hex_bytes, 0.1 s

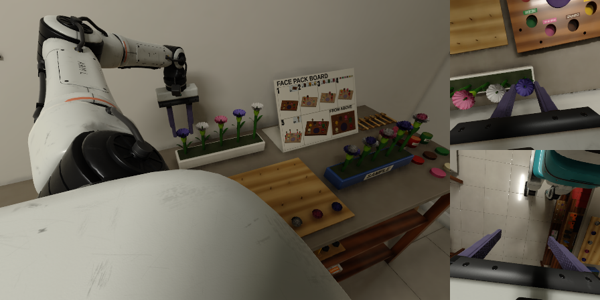R 305 230 -149, 0 100 0, -36 0 93, 128. L -154 449 662, 0 100 0, -94 0 -35, 49. Base. Head 69 39. Camera 602, 0 63 78, 100 0 0

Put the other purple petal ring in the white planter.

800800800800800800000800800806800800800888800800800800800
